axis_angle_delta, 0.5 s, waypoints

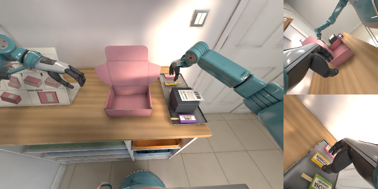R 657 -227 78, -1 0 -100, 100 8 -1, 52, tips 15 14 125, 21 80 125, 4 81 125. L 502 282 162, 2 -25 -97, -7 96 -25, 36, tips 15 -21 124, 21 -72 125, 4 -73 125. Base. Camera 167 -3 451, 67 -3 -74, -4 -100 0

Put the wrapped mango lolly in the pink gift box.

right position: 0.8 0.1 -6.2; rotation: 0.34 -0.34 -0.87 0.6; thumb: 0.0 0.0 -0.1; index: 0.0 0.0 0.0; middle: 0.0 0.0 0.0
left position: 0.0 0.0 0.0; gripper: 3.6; thumb: 0.0 0.0 0.0; index: 0.0 0.0 0.0; middle: 0.0 0.0 0.0
